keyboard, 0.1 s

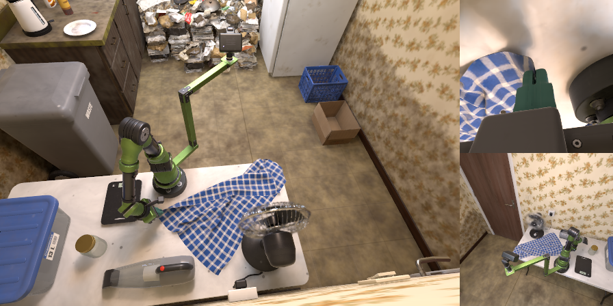R -298 1021 330, 25 94 22, -58 -4 81, 2. Camera 1819, 2 84 55, 100 -3 0

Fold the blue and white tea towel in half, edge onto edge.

> d6 r21 s3 q1 j1 x2
